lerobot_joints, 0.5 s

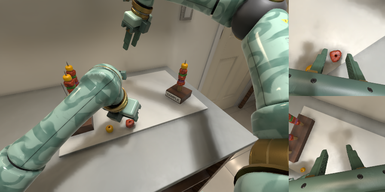R joints 141 47 -112 75 -98 92 -22, 645 -326 250, 40 15 -90, 34 -94 0, 44. L joints 81 -13 -64 86 91 -117 -117, 466 -193 66, 21 -37 -91, -87 -50 0, 44. Torso joints 218. Base. Head -37 39. Camera 189 -52 402, 62 -47 -62, -61 -80 0
{"right_j1.pos": 140.5, "right_j2.pos": 47.1, "right_j3.pos": -111.5, "right_j4.pos": 74.9, "right_j5.pos": -98.0, "right_j6.pos": 92.2, "right_j7.pos": -21.7, "right_grip.pos": 40, "left_j1.pos": 81.1, "left_j2.pos": -13.5, "left_j3.pos": -63.6, "left_j4.pos": 86.4, "left_j5.pos": 90.5, "left_j6.pos": -117.0, "left_j7.pos": -116.5, "left_grip.pos": 40, "t1.pos": 217.6, "forward.pos": 0.0, "left.pos": 0.0, "turn_left.pos": 0.0, "pan.pos": -37.3, "tilt.pos": 38.6}

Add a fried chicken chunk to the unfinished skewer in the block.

{"right_j1.pos": 140.5, "right_j2.pos": 47.1, "right_j3.pos": -111.5, "right_j4.pos": 74.9, "right_j5.pos": -98.0, "right_j6.pos": 92.2, "right_j7.pos": -21.7, "right_grip.pos": 40, "left_j1.pos": 77.0, "left_j2.pos": -12.1, "left_j3.pos": -65.8, "left_j4.pos": 87.0, "left_j5.pos": 85.3, "left_j6.pos": -113.1, "left_j7.pos": -119.5, "left_grip.pos": 40, "t1.pos": 217.6, "forward.pos": 0.0, "left.pos": 0.0, "turn_left.pos": 0.0, "pan.pos": -37.3, "tilt.pos": 38.6}
